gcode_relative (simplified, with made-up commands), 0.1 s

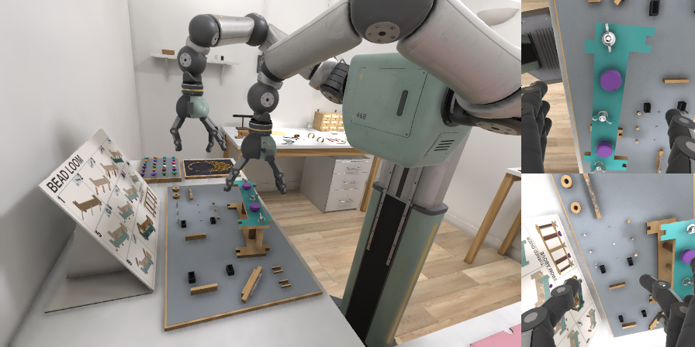R 570 -270 242, 0 0 -100, -95 31 0, 70, tips 0 -43 149, 23 91 138, 0 44 150, -23 92 137. L 440 -90 172, 0 0 -100, 97 -23 0, 126, tips 0 76 145, 23 -74 147, 0 -74 147, -23 -74 147. Camera 720 466 456, -43 -82 -37, -90 43 9

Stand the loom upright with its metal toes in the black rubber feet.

T1 G91 G1 X0.0 Y0.0 Z0.0 A0.0 B0.0 C0.0 S126.1
T1 M100 (thumb) 0.0 -1.7 -0.8
T1 M100 (index) 0.0 -1.1 0.6
T1 M100 (middle) 0.0 1.0 -0.2
T1 M100 (ring) 0.0 -1.4 0.5
